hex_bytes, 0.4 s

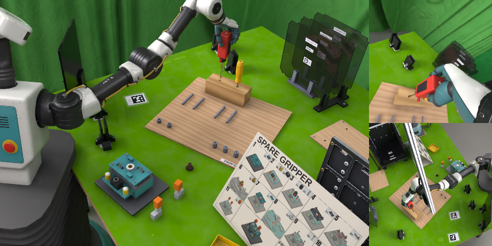R 182 818 1452, 2 100 3, 75 -3 66, 35, tips 4 28 124, 22 74 125, 5 80 127, -13 69 122, -28 69 109. Base. Camera 1088, 2 66 75, 100 -3 0

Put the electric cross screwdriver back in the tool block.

80780884C800800800CB2800800800800800800800800800800800800800800800800800800
